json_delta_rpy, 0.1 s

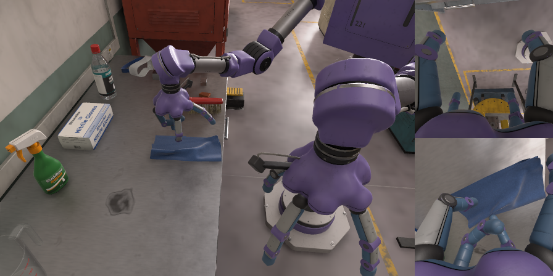R 697 -350 74, -1 0 -100, 44 90 -1, 45, tips 0 -32 179, 140 0 160, 0 32 179, 26 0 113. L 787 200 252, -2 8 -100, -13 -99 -8, 195, tips 0 110 179, 110 0 179, 0 -110 179, -110 0 179. Camera 1112 256 702, -51 -54 -67, -73 68 1

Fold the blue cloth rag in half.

{"right": {"position": {"x": 7.0, "y": -4.5, "z": 0.9}, "rotation": {"roll": 0.0, "pitch": -0.2, "yaw": 3.9}}, "left": {"position": {"x": 0.0, "y": -0.1, "z": 0.0}}}
